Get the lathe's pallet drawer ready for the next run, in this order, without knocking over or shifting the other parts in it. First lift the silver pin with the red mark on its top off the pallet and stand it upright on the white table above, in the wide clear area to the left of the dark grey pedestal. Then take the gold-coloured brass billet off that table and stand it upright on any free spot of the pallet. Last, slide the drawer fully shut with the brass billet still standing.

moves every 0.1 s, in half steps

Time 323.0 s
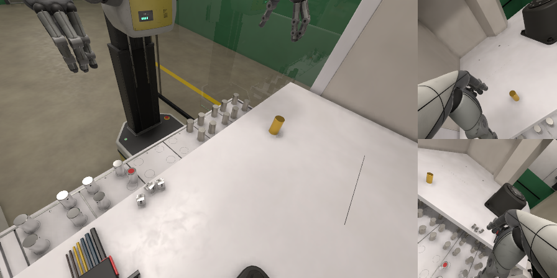C547 R436550350502600500573498432104t509490633i525612635m507613635r489613631e336536386 L557544411500600501427499568104t509510633i525388635m506387635r489387631e562500517

R499498504 L499498504
R493504502t501504501i500497501m500496500r500496500
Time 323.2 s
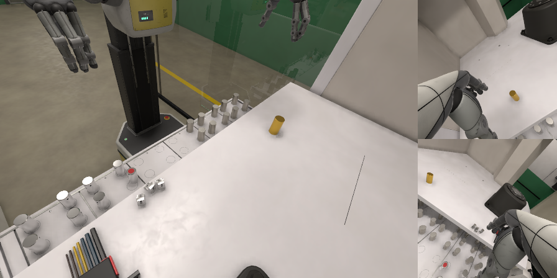C547 R436550350502600500573498432104t509490633i525612635m507613635r489613631e336536386 L557544411500600501427499568104t509510633i525388635m506387635r489387631e562500517

R486514497t501507501i500493501m500493500r500493500
R474532491500496500500t502509500i500490500m500490500r500490500
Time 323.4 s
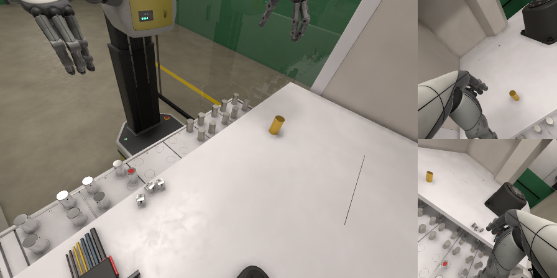C547 R434552349502600500573498432095t510496634i525606636m507607635r489607631e336538387 L557544411500600501427499568104t509510633i525388635m506387635r489387631e562500517

R460554486500492500500t502510500i500490499m500490500r500490500
R455578483501484498500t502510500i500491499m500489500r500490500
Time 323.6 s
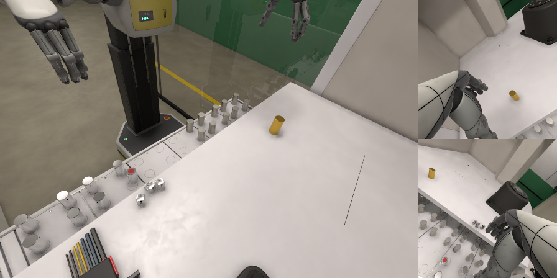C547 R430559347503600500576498435082t511502634i525599635m506601635r489601631e334546388 L557544411500600501427499568104t509510633i525388635m506387635r489387631e562500517

R459594484499476497500t502510500i500491500m500489500r500490500
R473604486499470497500t501504500i500494500m500495500r500495500 L501498504
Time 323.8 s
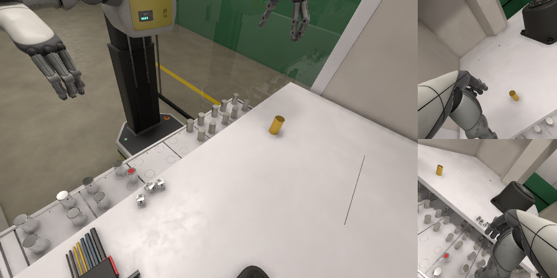C547 R427567346504600500580497440072t511507634i525595635m506595635r489596631e331557392 L557544411500600501427499568104t509510633i525388635m506387635r489387631e562500517

R487608494501468498500t501504500i500495500m500496500r500495500
R504612499501466498500t500504500
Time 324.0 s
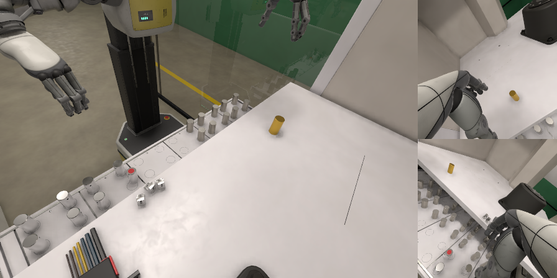C547 R425581345505600501588496453066t512510634i525591635m506592635r489592631e330565395 L557543411500600501427499568104t509510633i525388635m506387635r489387631e562500517

R518612504499466497500t501515499i500492500m500495499r500498500
R527608507499466496500t500501500i500499500m500499500
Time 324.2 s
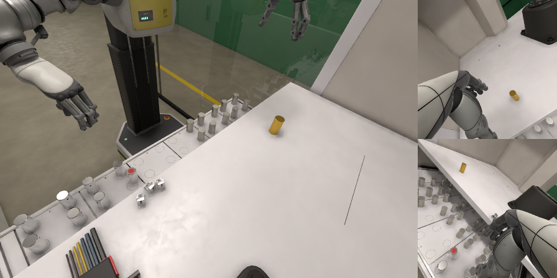C547 R428593345505600502593495464055t513517634i525587635m506589635r489591631e331571397 L557544411500600501427499568104t509510633i525388635m506387635r489387631e562500517

R537604510499466496500i500502500
R542604512499466496500i500504500
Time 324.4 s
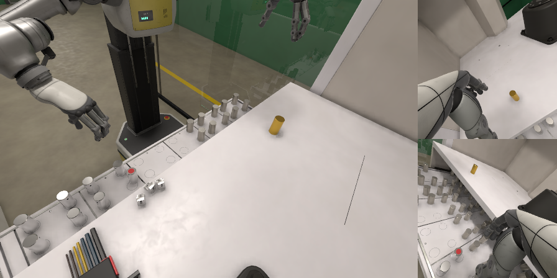C547 R432604346507600503597494476061t512513634i525590635m506590635r489591631e333576397 L557543411500600501427499568104t509510633i525388635m506387635r489387631e562500517

R545602511499466496500
R545600511501466496500
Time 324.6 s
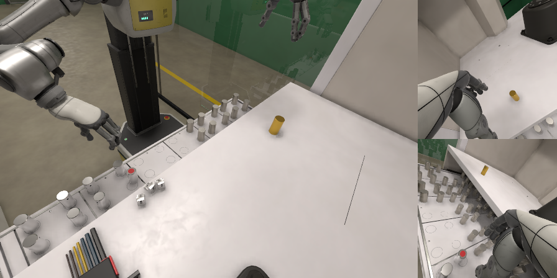C547 R436615347507600504599493488063t512512634i525591635m506590635r489591631e336581397 L557544411500600501427499568104t509510633i525388635m506387635r489387631e562500517

R545600511501466496500
R542600512499468496500
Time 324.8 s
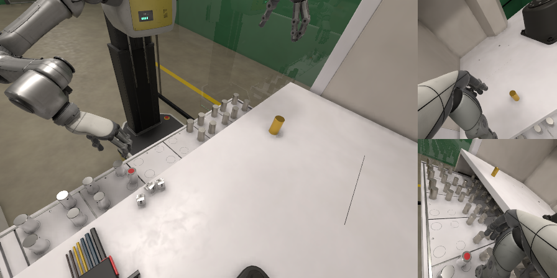C547 R441626348508600506600492500063t512512634i525591635m506591635r489591631e341585396 L557544411500600501427499568104t509510633i525388635m506387635r489387631e562500517

R538598513499472496500e553556499
R530588510499480497500
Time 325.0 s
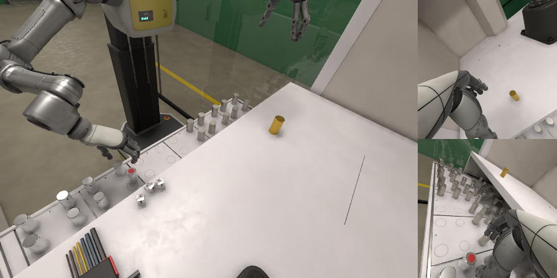C547 R445636349509599507599491510063t512512634i525591635m506591635r489591631e347591395 L557544411500600501427499568104t509510633i525388635m506387635r489387631e562500517

R521574507499488497500
R511554504
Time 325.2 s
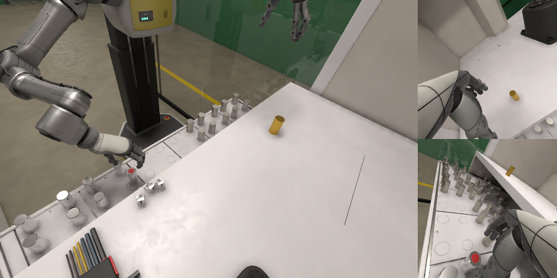C547 R447644349509599507599490513063t512512634i525591635m506591635r489591631e350595396 L557544411500600501427499568104t509510633i525388635m506387635r489387631e562500517

R505536504
R501518504
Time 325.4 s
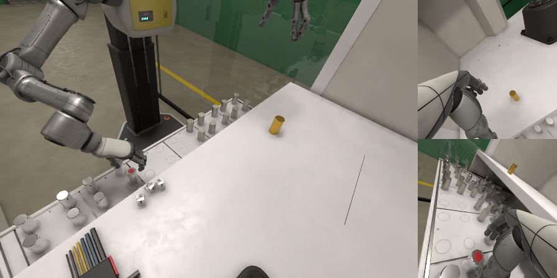C547 R447647350509599507599490514063t512512634i525591635m506591635r489591631e352597397 L557544411500600501427499568104t509510633i525388635m506387635r489387631e562500517

hold
hold
hold
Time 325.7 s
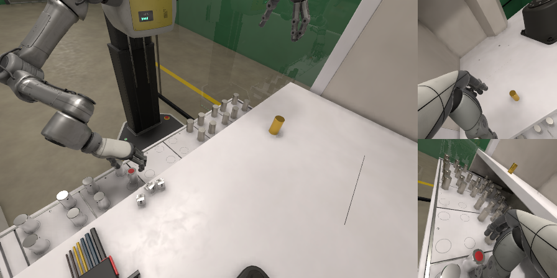C547 R447648350509599506599490513063t512512634i525591635m506591635r489591631e352598397 L557544411500600501427499568104t509510633i525388635m506387635r489387631e562500517

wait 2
R501494504
hold
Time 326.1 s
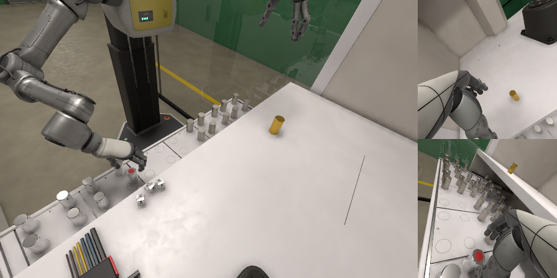C547 R447647350509599506599490513063t512512634i525591635m506591635r489591631e351597397 L557544411500600501427499568104t509510633i525388635m506387635r489387631e562500517

hold
hold
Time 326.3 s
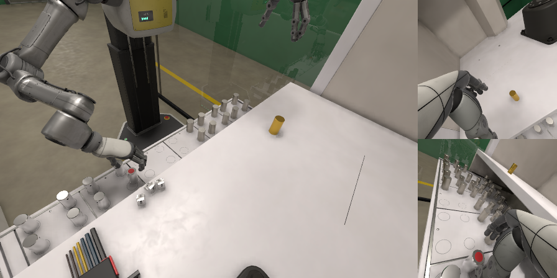C547 R447647350509599506599490513063t512512634i525591635m506591635r489591631e351597397 L557544411500600501427499568104t509510633i525388635m506387635r489387631e562500517

R498506499t500503500i500498500m500498500r500498500
R499520496t500501500i500499500m500499500r500495500
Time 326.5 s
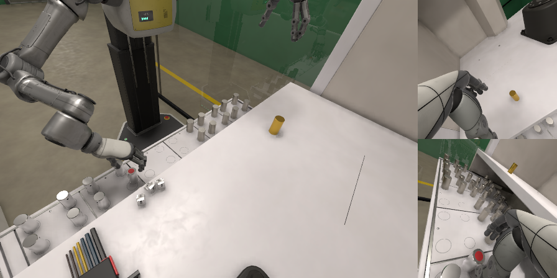C547 R447648350509599506599490513061t512513634i525590635m506590635r489590631e352598397 L557544411500600501427499568104t509510633i525388635m506387635r489387631e562500517

R501540496t501512499i500494500m500497500
R501554498t500501500i500499500m500499500r500499500
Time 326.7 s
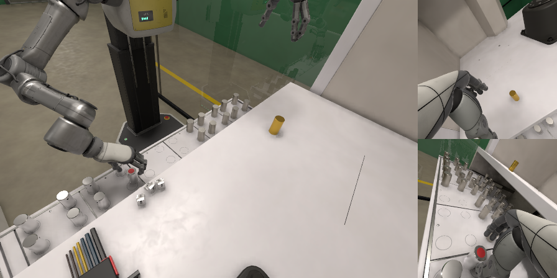C547 R447653349509599507599490513053t513518634i525587635m506588635r489587631e353599397 L557544411500600501427499568104t509510633i525388635m506387635r489387631e562500517

R500556500t500502500i500498500m500499500r500499500
R500546500t501513498i500491499m500494499r500495500
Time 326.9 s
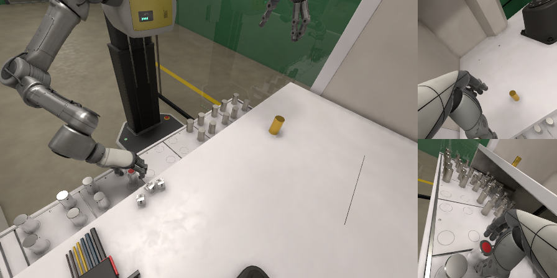C547 R447659349509599507599490513054t513517634i525587635m506588635r489587631e355601398 L557544411500600501427499568104t509510633i525388635m506387635r489387631e562500517

R501532503t500501500i500499500m500499500r500499500
R499520502t500501500i500498500m500496500r500497500
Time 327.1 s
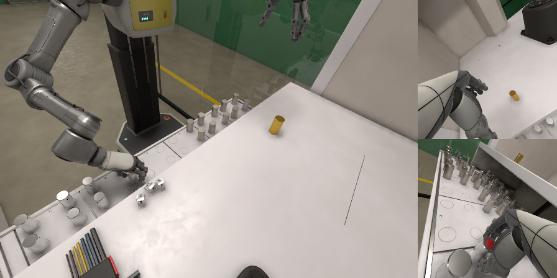C547 R447663349509599507599490513045t514523633i525583635m506585635r489585631e356603399 L557544411500600501427499568104t509510633i525388635m506387635r489387631e562500517

R499508502t500499501i500497500m500495500r500495500
Rt501506500i500492500m500491500r500491500
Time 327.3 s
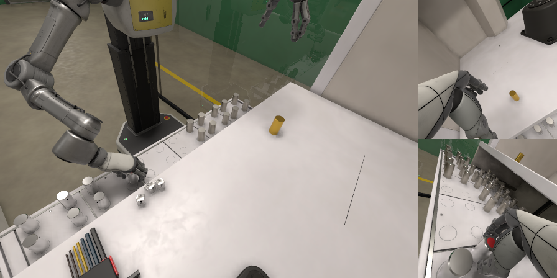C547 R447663349509599507599490513043t514522634i525581635m506582635r489581631e356603399 L557544411500600501427499568104t509510633i525388635m506387635r489387631e562500517

Rt501509500i500490500m500490500r500489500
Rt502510500i500489500m500489500r500489500
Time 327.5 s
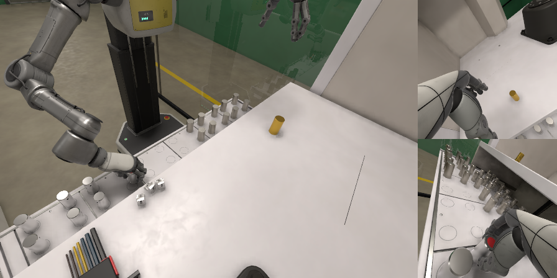C547 R447663349509599506599490513031t515527634i525575635m506575635r489574631e356603399 L557544411500600501427499568104t509510633i525388635m506387635r489387631e562500517

Rr500496500
Rt501515496i499493498m500498499
Rt503531488i498484494m500495497
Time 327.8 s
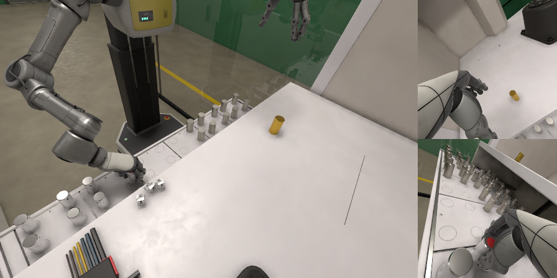C547 R447663349509599506599490513028t515528635i525573636m506572636r489571631e356603399 L557544411500600501427499568104t509510633i525388635m506387635r489387631e562500517

Rt504536484i498481493m500493496
R501484503t503532486
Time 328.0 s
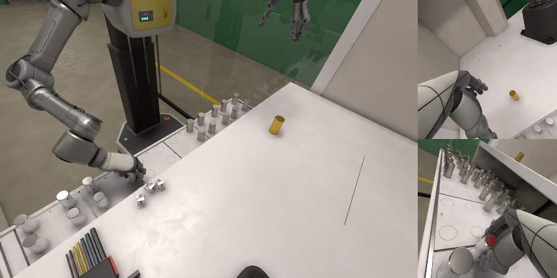C547 R447664349509599506599490513027t515531634i525574635m506573635r489572631e356603399 L557544411500600501427499568104t509510633i525388635m506387635r489387631e562500517

R501470503t503534486i497475492m500487496r500497500
R501450503t504535485i496473491m500486495r500496500
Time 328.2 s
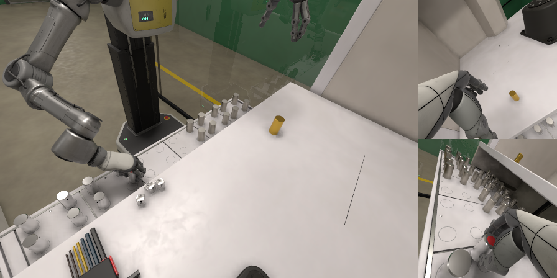C547 R447661348509599506599490513026t516532633i526575635m507574635r489571631e355602399 L557544411500600502427499568104t509510633i525388635m506387635r489387631e562500517

R499436504500498500500t504538483i496472490m499485495
R499442504t504539482
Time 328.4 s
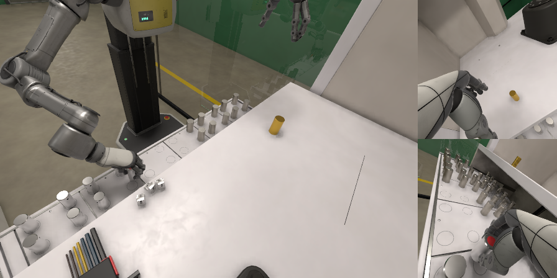C547 R447656349509599506599490514026t515531633i525574636m506573635r489568631e354600398 L557544411500600502427499568104t509510633i525388635m506387635r489387631e562500517

R499460502t504539482
R501480503t504539482m500487495
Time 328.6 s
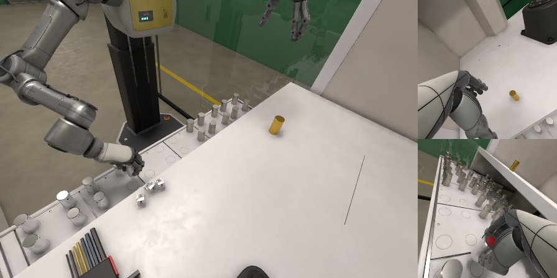C547 R447652349509599506599490514026t515531633i525574635m506572635r489568631e353599397 L557543411500600501427499568104t509510633i525388635m506387635r489387631e562500517

Rt504539482
Rt504539482
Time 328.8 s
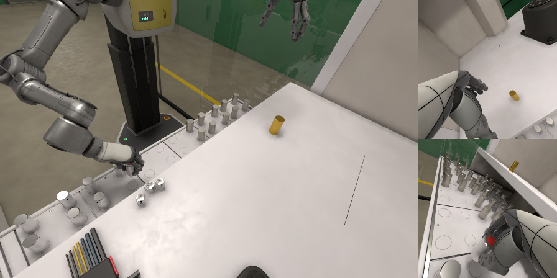C547 R447651349509599507599490514026t515531633i525574635m506572635r489568631e353598397 L557544411500600502427499568104t509510633i525388635m506387635r489387631e562500517

R499494502t504539482
R499492502t504539482
R499480502t504539482
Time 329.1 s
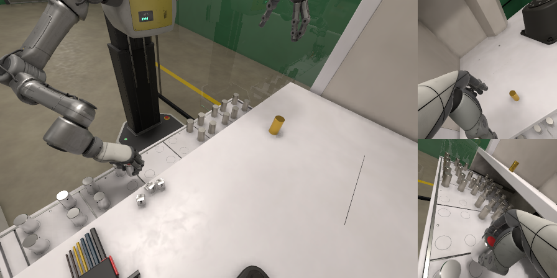C547 R447651349509599507599490514026t515531633i525574635m506572635r489568631e353598397 L557544411500600502427499568104t509510633i525388635m506387635r489387631e562500517

R501464503t504539482
R508436503t504539482
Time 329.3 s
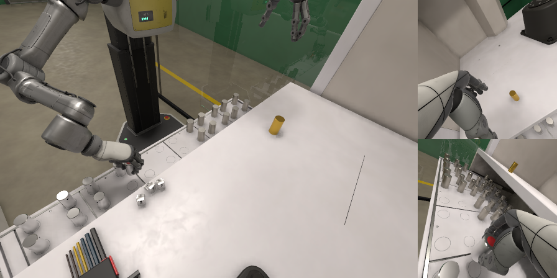C547 R447648349509599507599490514026t515531633i525574635m506572635r489568631e352597396 L557544411500600502427499568104t509510633i525388635m506387635r489387631e562500517

R518412504t504539482
R533394503t504539482
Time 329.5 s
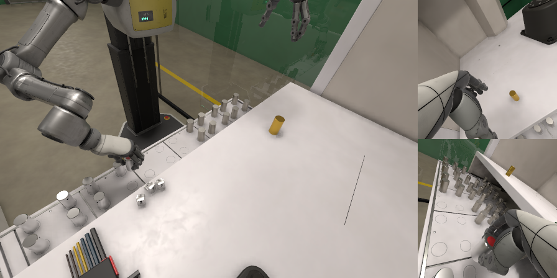C547 R448642349509599507599490514026t515531633i525574635m506572635r489568631e352594394 L557544411500600502427499568104t509510633i525388635m506387635r489387631e562500517

R546392503t504539482
R558396503t504539482
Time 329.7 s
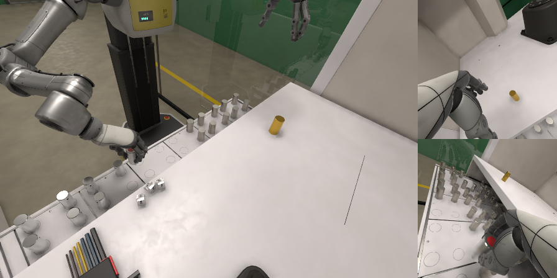C547 R453629349509599506599490514026t515531633i525574635m506572635r489568631e354590390 L557543411500600501427499568104t509510633i525388635m506387635r489387631e562500517

R568404504t504539482
R580412506t503539482
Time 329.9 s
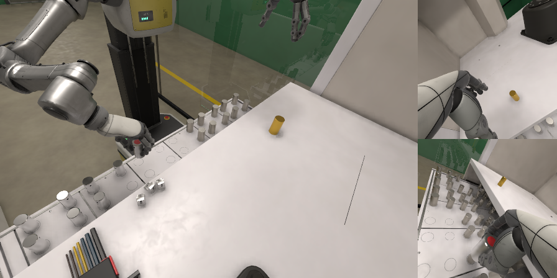C547 R460620349509599507599490514026t515531633i525574635m506572635r489568631e359587386 L557544411500600502427499568104t509510633i525388635m506387635r489387631e562500517

R587418505500498500500t503539482
R595426501t503539482
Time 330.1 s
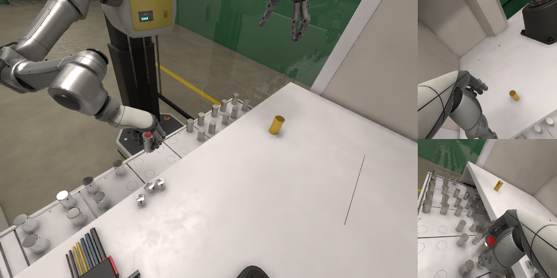C547 R469612349509599507599491514026t515531633i525574635m506572635r489568631e367585381 L557544411500600502427499568104t509510633i525388635m506387635r489387631e562500517

R601434496t503539482
R606446494t503539483e613490473
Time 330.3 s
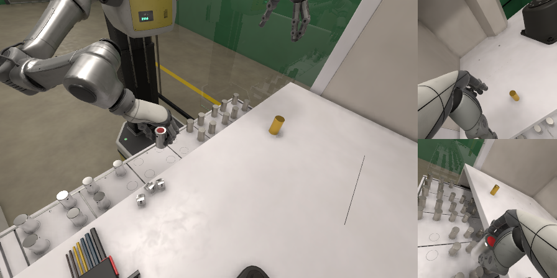C547 R480605348508599507598491515026t515531633i525574635m506572635r489568631e377583377 L557544411500600502427499568104t509510633i525388635m506387635r489387631e562500517

R610454493499500497500t503539483m501487495e617488479
R613464492t503539482
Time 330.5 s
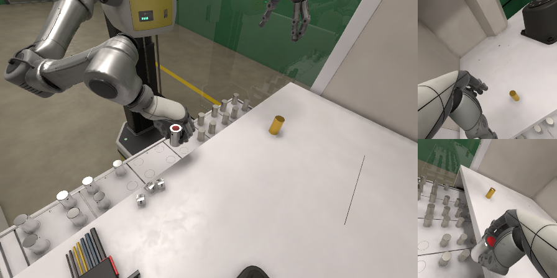C547 R491601347508599507598491515026t515531633i525574635m506572635r489568631e389582374 L557544411500600502427499568104t509510633i525388635m506387635r489387631e562500517

R611468490t503539482
R614476488t503539482 L499498504
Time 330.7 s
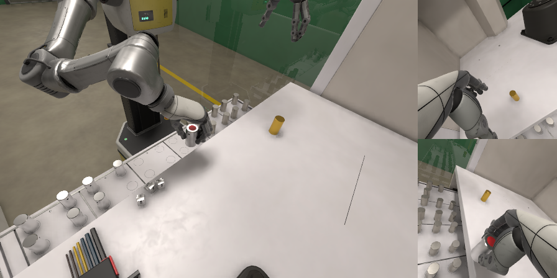C547 R500599346508599507598491515026t515531633i526574635m507572635r489568631e400579373 L557544411500600502427499568104t509510633i525388635m506387635r489387631e562500517

R615482486t503539482
R613490484t503539482
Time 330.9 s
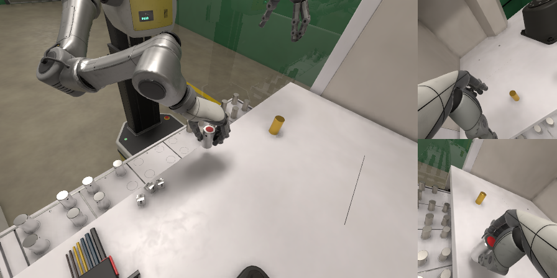C547 R515597344508599508598491515026t515531633i526574635m507573635r489568631e413576373 L557544411500600501427499568104t509510633i525388635m506387635r489387631e562500517

R611500483497498497500t503539482
R596518486t503539482
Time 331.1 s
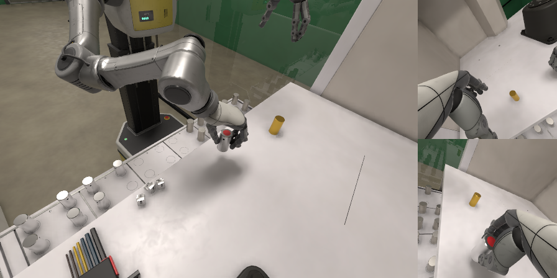C547 R526597341508599508598490516026t515531633i526574635m507573635r489568631e425572374 L557544411500600502427499568104t509510633i525388635m506387635r489387631e562500517

R573534491498500499500t503539482
R539542497t503539483
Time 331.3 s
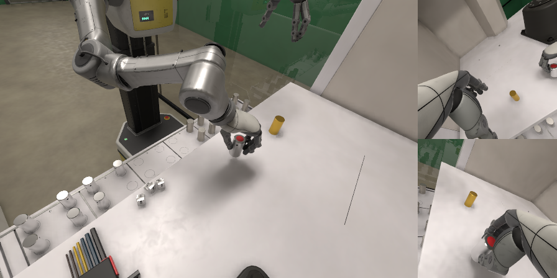C547 R535601340508599508598491516026t515531633i526574635m507573635r489568631e434569377 L558544411500600501427499568104t509510633i525388635m506387635r489387631e562500517

R513540500t503539483
R497532501t503539483
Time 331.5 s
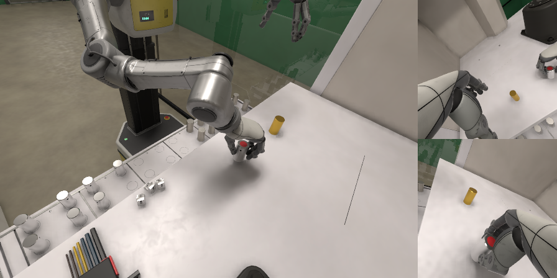C547 R537605340508599508598491516026t515531633i526574635m507573635r489568631e437570378 L558544411500600501427499568104t509510633i525388635m506387635r489387631e562500517

R497522503t502531488i497479493m500490496
R497510501t500511497i499493498m500496499
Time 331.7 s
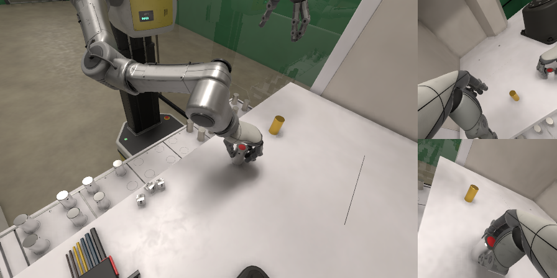C547 R537608340509599507598490516026t515531634i526574635m507572635r489568631e436572378 L557544411500600501427499568104t509510633i525388635m506387635r489387631e562500517

Rt500499500i500501500m500501500
Rr500501500
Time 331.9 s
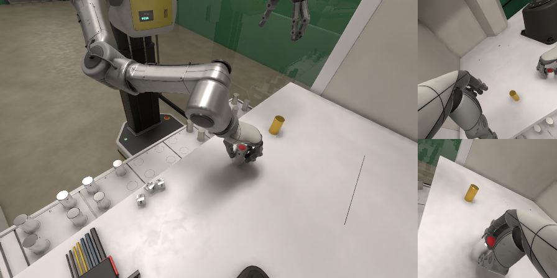C547 R537608340509599507598490516028t515530634i526575635m507573635r489568631e437572379 L557543411500600501427499568104t509510633i525388635m506387635r489387631e562500517

Ri500501500m500501500r500502500
Rt500500499m500501500r500502500
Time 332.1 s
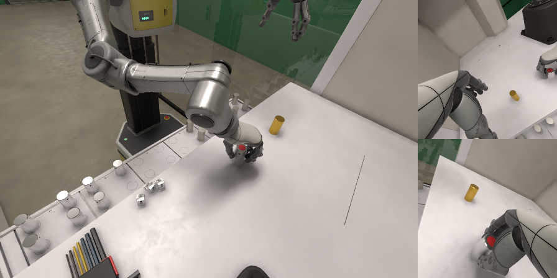C547 R537608339509599507598490516030t515529634i526576636m507574635r489568631e437572379 L557544411500600501427499568104t509510633i525388635m506387635r489387631e562500517

Rt500498500i500503500m500503500r500504500
Rt499492500i499506500m500506500r500508500
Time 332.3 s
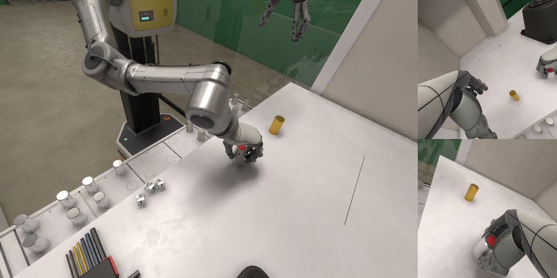C547 R537609339509599507598490516032t515528633i526577636m507575635r489570631e437572379 L557544411500600501427499568104t509510633i525388635m506387635r489387631e562500517

Rt498490501i499509500m500509500r500512500
Rt499491500r500511500
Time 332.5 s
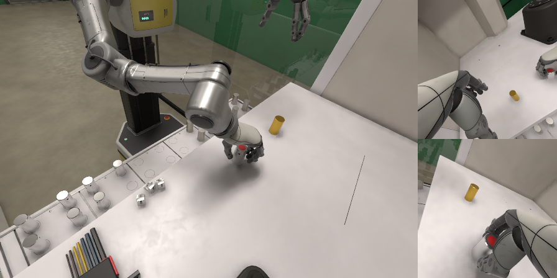C547 R537609339509599507598490516043t514522634i525582636m507581635r489577632e437572379 L557544411500600501427499568104t509510633i525388635m506387635r489387631e562500517

Rt499496500i500503500m500503500
Ri500499500
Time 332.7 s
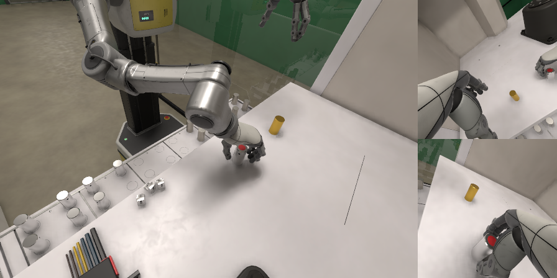C547 R537609339509599507598490516050t513518634i525585636m507584635r489584632e437572379 L557544411500600501427499568104t509510633i525388635m506387635r489387631e562500517

hold
hold
R499484504t499497500i500503500m500503500r500504500
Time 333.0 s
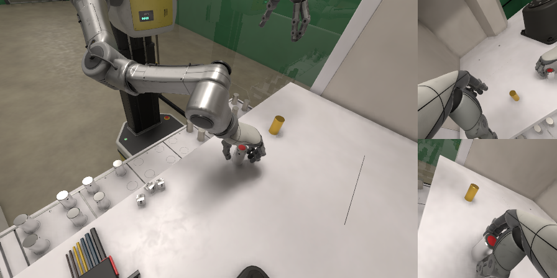C547 R537608339509599507598490516050t513518634i525584636m507584635r489584632e437572379 L557544411500600501427499568104t509510633i525388635m506387635r489387631e562500517

R499466504t499493500i500506500m500507500r500507500
R499438504i500506500
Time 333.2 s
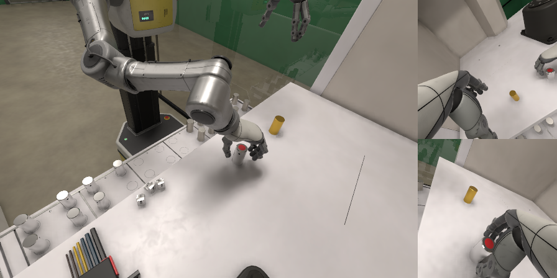C547 R537604339509599507598490516059t513513634i525588636m507588635r489589632e436571378 L557544411500600501427499568104t509510633i525388635m506387635r489387631e562500517

R502416507
R510410514
